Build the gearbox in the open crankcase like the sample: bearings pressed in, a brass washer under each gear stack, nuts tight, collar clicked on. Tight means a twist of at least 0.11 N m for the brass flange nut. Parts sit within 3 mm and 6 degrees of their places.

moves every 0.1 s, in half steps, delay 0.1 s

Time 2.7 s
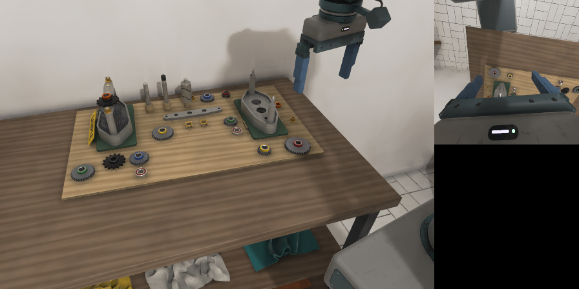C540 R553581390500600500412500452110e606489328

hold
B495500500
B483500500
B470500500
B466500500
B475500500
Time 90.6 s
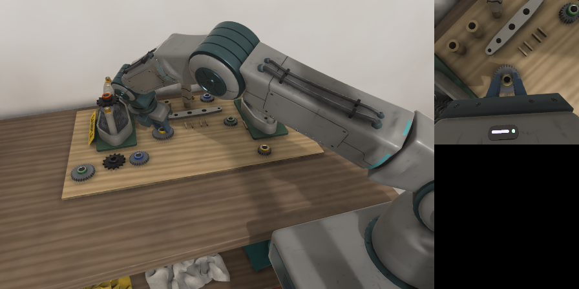C540 R460646443519590539590500456026e507553365

R567420531500496500500
R586424540500496500500
R595430541500494500500
R597440541500494500500e551430507
R597444541500494500500
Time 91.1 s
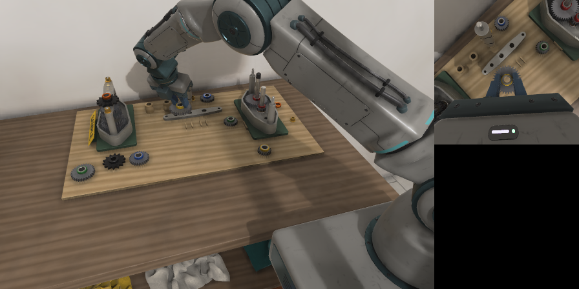C540 R478627451517590540592500461026e519533366

R599448541500494498500
R599448543500494498500
R601454542500494500500
R599458545500494500500
R601462544500492500500
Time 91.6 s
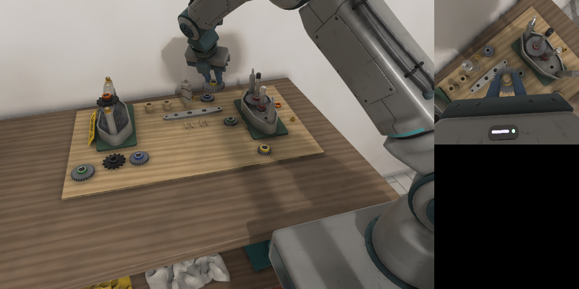C540 R504615461515590541594500465026e534520370

R603464544500492500500e559468516
R603472544500494500500
R599482541500494500500
R575502532
R551516521
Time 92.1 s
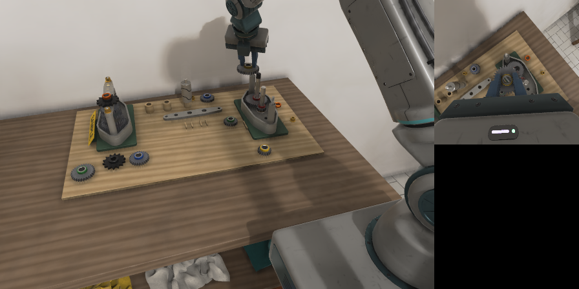C540 R529609472512590541596500471026e548514375

R521516509500498500500
hold
hold
hold
R500502500
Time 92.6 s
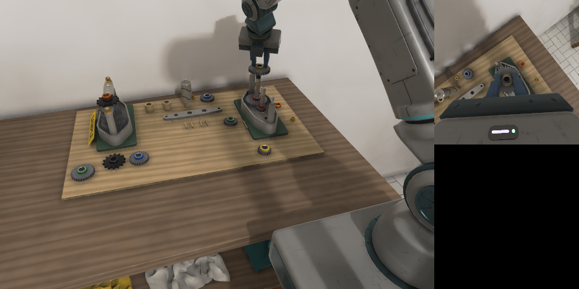C540 R533611474512590541596500472026e549515377

R500506500
R500510500
R498512500
R500516500
R500520498
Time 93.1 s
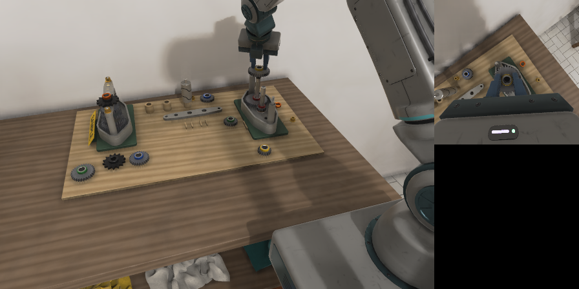C540 R533614474512590541596500472026e549516378

R500526498
R500532500
R500542500
R502552500
R500556500
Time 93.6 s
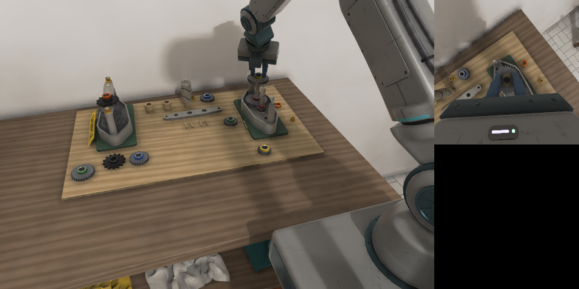C540 R533623474512590541596500472026e546520381

R500552500
R500542500
R500532498
R500520498
R500514498
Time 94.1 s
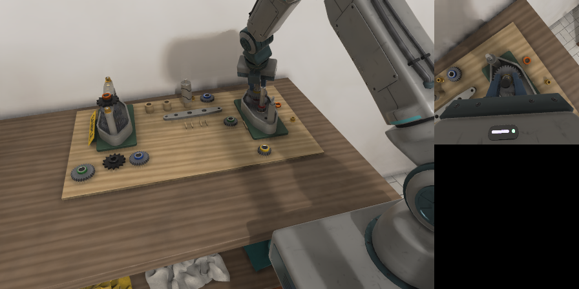C540 R533634474512590541596500472026e544525384

hold
R500500500
hold
hold
R500502500500500500514
R500502500500500500511
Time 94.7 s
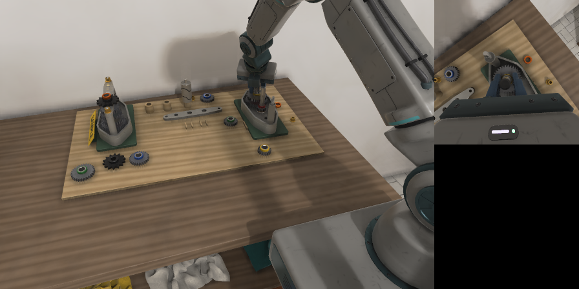C540 R533635474512590541596500472026e543526385

hold
hold
R502482500
R502450498e507474479
R502420498
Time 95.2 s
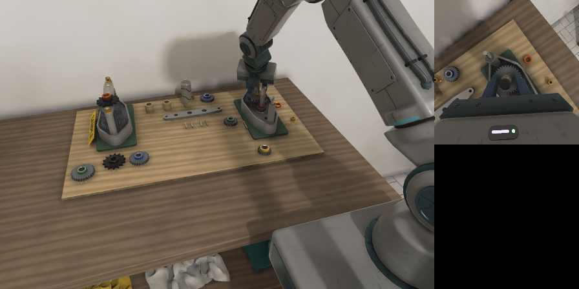C540 R533633474512590541596500472037e544523383

R499404496
R499410490500502500500
R500430474502506500500
R502458445502514498500
R504482415502520498500
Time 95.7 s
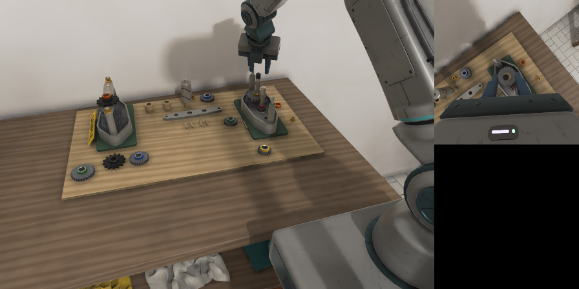C540 R533613470513590542595500470037e547513373

R506500396504524497500
R507516388504526497500
R507530390504528497500e460486427
R509542394502526498500e454496434
R508554398502524498500e450508442
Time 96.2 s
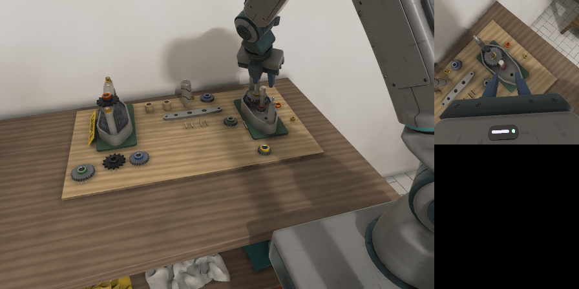C540 R534614447522588541588500452037e542507357

R507564406502522498500
R505578419502520498500
R505590433502518498500
R504588453502512498500
R502576473500506498500
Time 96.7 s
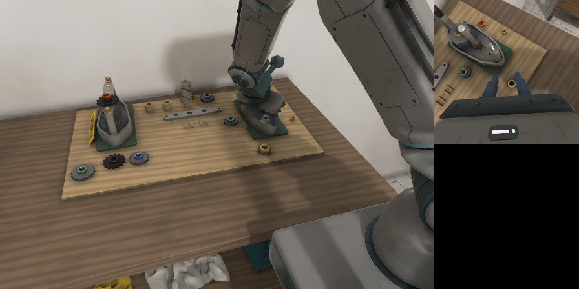C540 R536634423532587538576500435037e524516346

R502554488
R501526496
hold
hold
hold
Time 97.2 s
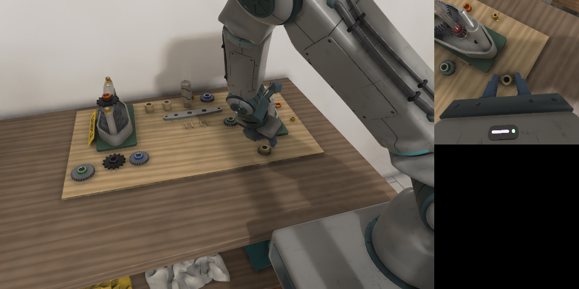C540 R536643421533587537575500434037e520521348

R498510502
R499518504
R498524502
R498522500
R500516500
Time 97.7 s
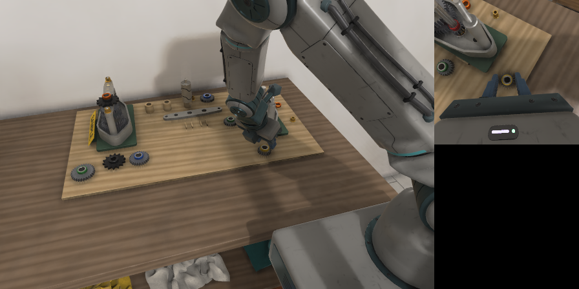C540 R536647421533587537575500434037e517524350

R500512502
hold
hold
hold
R502500500500500500463
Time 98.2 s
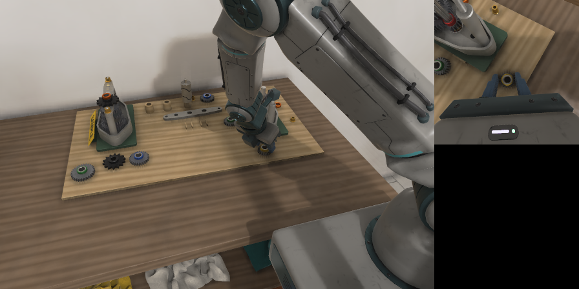C540 R535649421533587537576500434037e516525350

hold
hold
hold
R500482500
R500450502
R501418508
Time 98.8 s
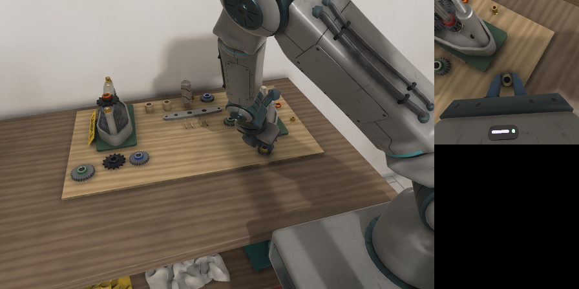C540 R535647421533587537576500434025e519522349

R502398516e557436478
R500394530
R500396546
R503406564
R503418578
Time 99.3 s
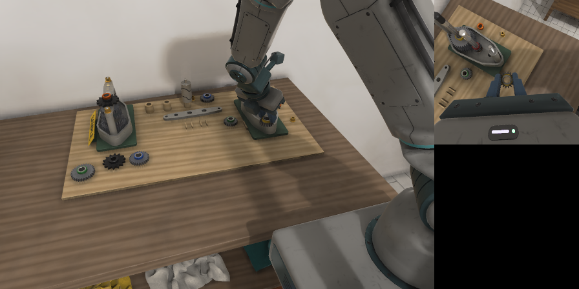C540 R536622429532587537576500435025e534508347

R501434591
R500450601
R502476603e496530559
R502502599
R501526577
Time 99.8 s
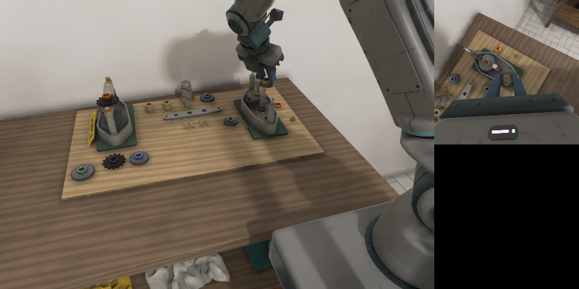C540 R536609450533587537575499434025e537510358

R503542548
R503540522
hold
R498504502
R500498500
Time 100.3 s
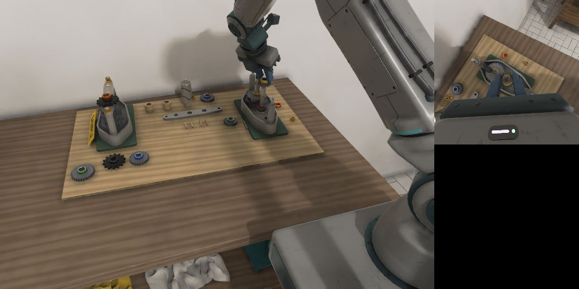C540 R537616462533587537576500434025e534518368

hold
R500502500
R500504500
R498508500
R498510500
R500514500
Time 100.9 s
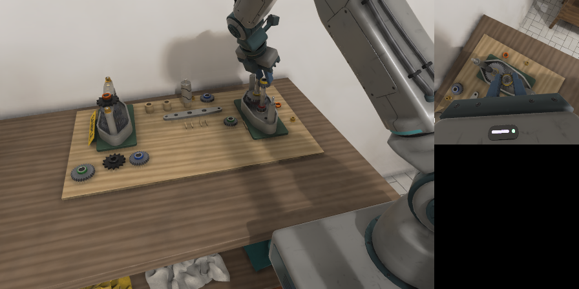C540 R537618462533587537575500434025e534519368

R500518498
R500524498
R500532500
R500540502
R502550500
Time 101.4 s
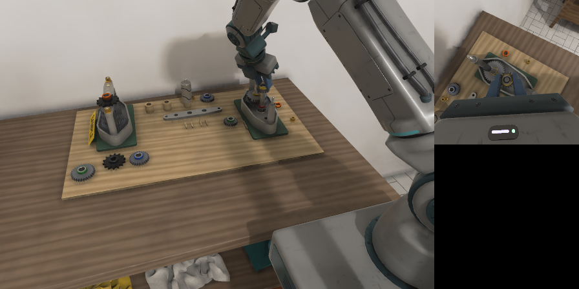C540 R536624462533587537576500434025e532522370

R500550498
R500542498
R500528500
R500520500
R500512500
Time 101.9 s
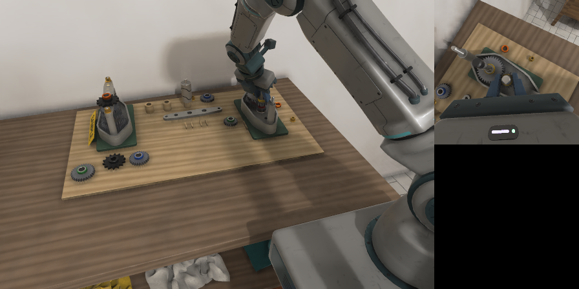C540 R537634462533587537575500434025e529527373

hold
hold
R500500500500500500514
R500500500500500500512
hold
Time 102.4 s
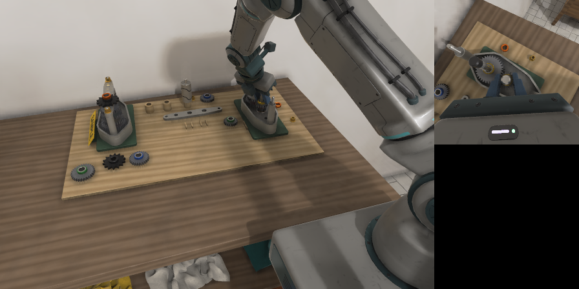C540 R536635462533587537575500434039e529527373

hold
R500482500
R500452502e510476484
R494428497500498500500
R480422489500494500500
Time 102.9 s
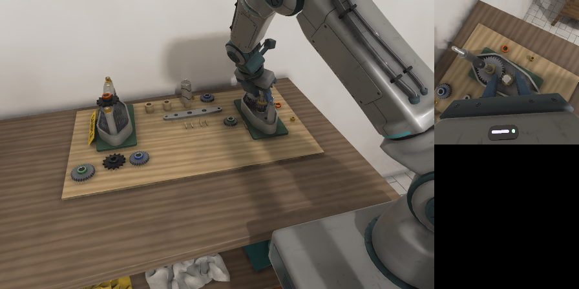C540 R536631462533587537576500434037e530525372

R454430476500490500500
R429442466500482500500
R409458456500478500500
R402474451500476500500
R400486449500474500500e482492456
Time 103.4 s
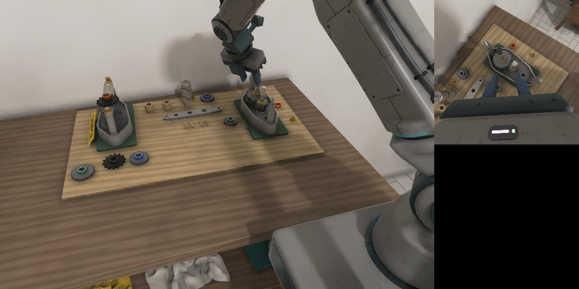C540 R521614454527587541584500445037e531515360

R400492449500474500500e478498461
R398498450500474500500e479502465
R398502450500474500500e480504471
R398504450500472500500e478508473
R398506450500474500500e476510475
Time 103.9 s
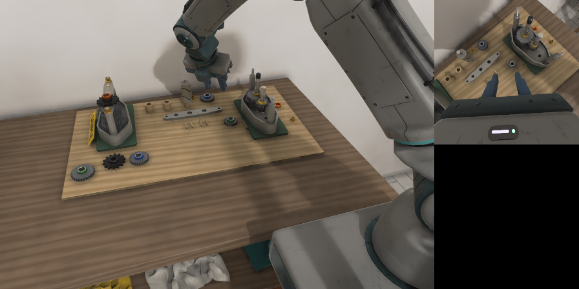C540 R495613442517587547594500466037e526516351

R398510448500474500500e475514477
R398514448500474500500e473518480
R398518448500472500500e471522482
R400518447500474502500e471524484
R400520449500474502500e470528486
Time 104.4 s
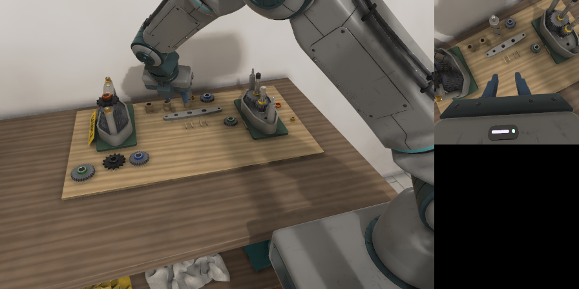C540 R468616429506587550599500489037e518521346

R400522449500474500500e468534486
R400526449500474500500e466538491
R400528447498474500500e466540491
R402528449498474502500
R402532451500474502500
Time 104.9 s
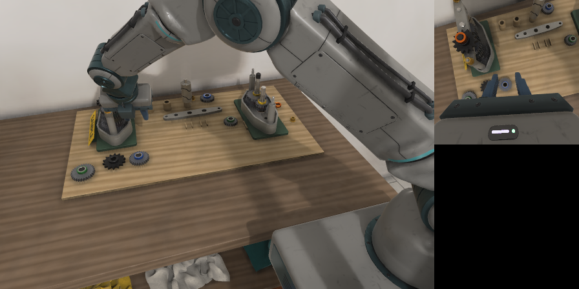C540 R443622416495587549599499512037e510531344

R404536451500474502500
R404542451500474500500
R409548452500476500500
R413558454500478500500
R428560462500482502500
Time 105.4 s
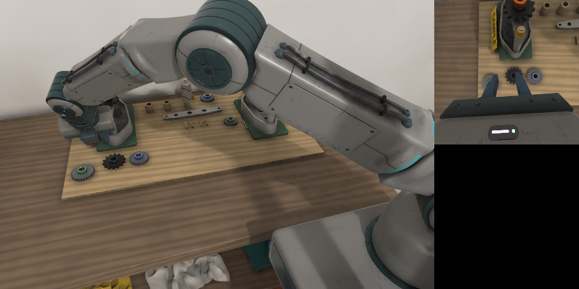C540 R419633404484587547594499533037e500548344

R452560474500486502500
R476544487
R491522495
hold
hold
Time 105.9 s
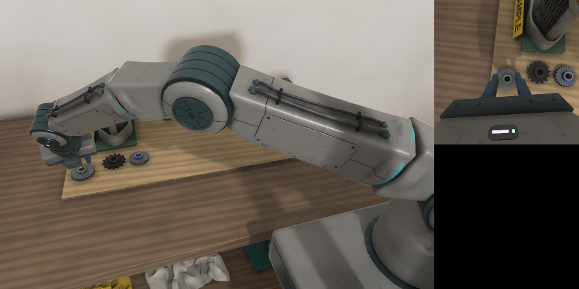C540 R410644399480587545592500540037e497558344

hold
hold
R500508502
R501516504
R501522504
R500520502
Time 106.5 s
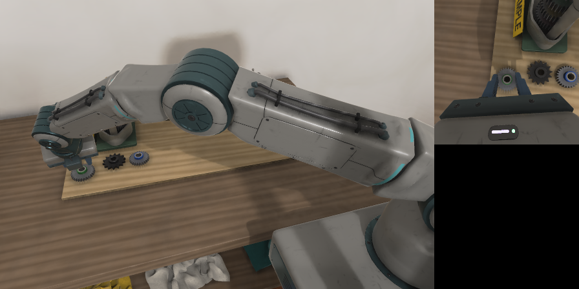C540 R410646399480587545592500540037e497559344

R500516500
R500510500
hold
R502502500
hold
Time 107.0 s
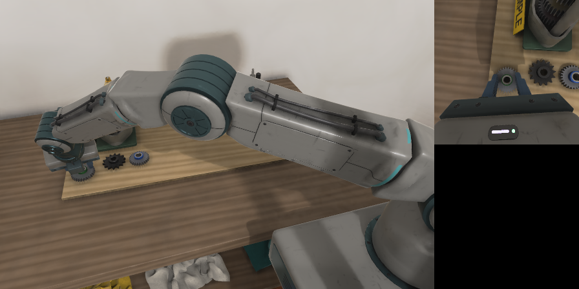C540 R410649399480587545592500540037e496561344

hold
R500498500500500500463
hold
hold
R500500500
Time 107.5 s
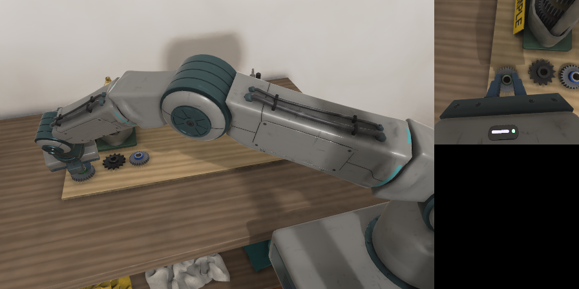C540 R410649399480587545592500540025e496561344

R502496500
R506472503
R516442512
R540422527500504500500
R566424541500508500500e535410503
R584432553500510500500e543408504
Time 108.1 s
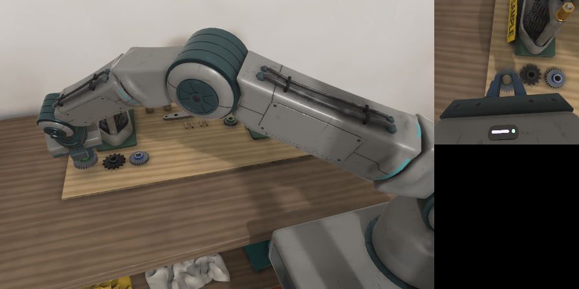C540 R417636404481587546592500538025e501547345

R591438556500510500500e546416510
R595448559500510500500e549424515
R597452561500510500500e549432517
R597458559500510498500e549440517
R597460557500510498500e549446517
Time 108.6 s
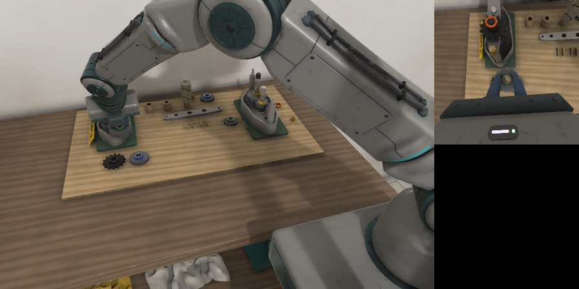C540 R441623419485587547595500530025e513528348

R597462559500510500500e549450519
R597462559500510500500
R597466559500510500500
R597468559500510500500
R597470561500510500500
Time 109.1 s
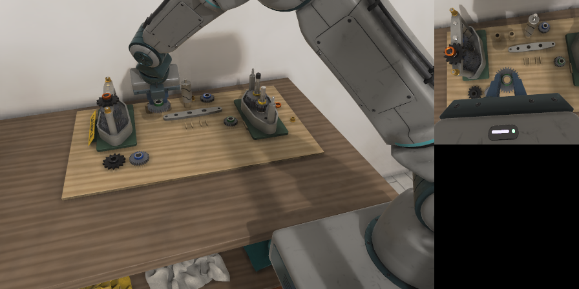C540 R466615433489587548598500522025e526517353

R599470561500510498500
R600474563500510498500
R600476563500510500500e543478522
R602478565500512500500
R602480563500512500500
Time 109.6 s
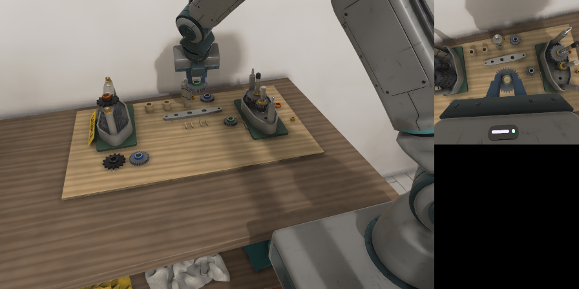C540 R491608449494587549599500513025e538510360

R602482563500510500500
R602486563500510500500
R602488563502510500500
R599494561502510500500
R599502561500510500500
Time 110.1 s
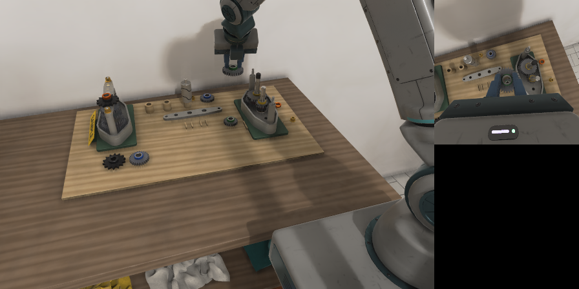C540 R517605465498587550600500504025e550508368

R593512558500510500500
R571526545500508500500e515514534
R544534526e502516526
R519524509
R506508503
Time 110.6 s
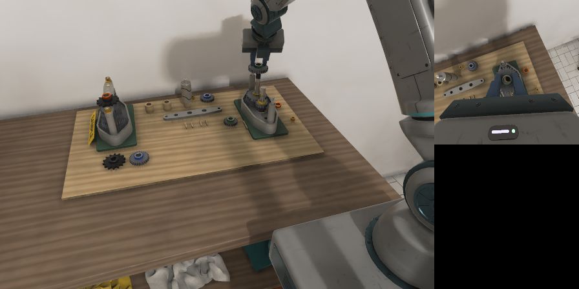C540 R532611474501587549600500499025e555510375

R502498500
hold
hold
R500502500
R500504500
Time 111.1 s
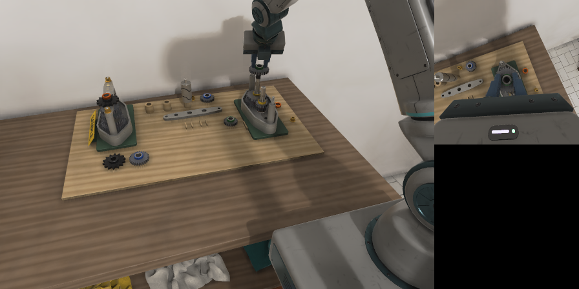C540 R533612474501587550600500499025e555511375

R500510500
R500514500
R500518500
R500522500
R502528498
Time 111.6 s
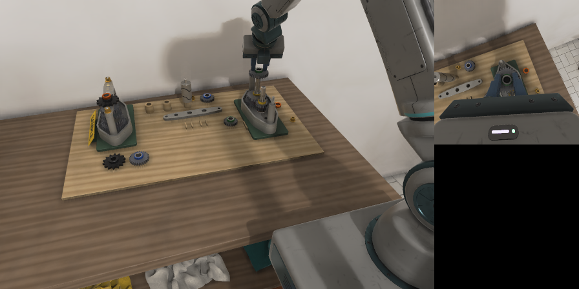C540 R533616474501587549600500499025e553513377

R500536498
R500546498
R500554500
R500548500
R500536500
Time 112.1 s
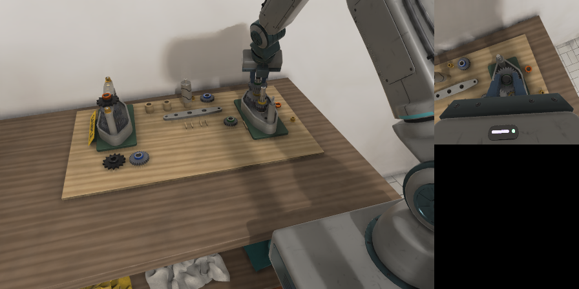C540 R533627474501587549600500498025e550518381

R500522498
R500514498
R500508498
hold
hold
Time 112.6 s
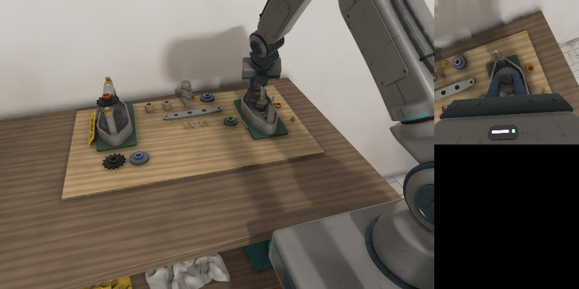C540 R533631474501587550600500499025e548520382

R500504500498500500515
R500504500498502500512
hold
R500498500500500500500
R500482500
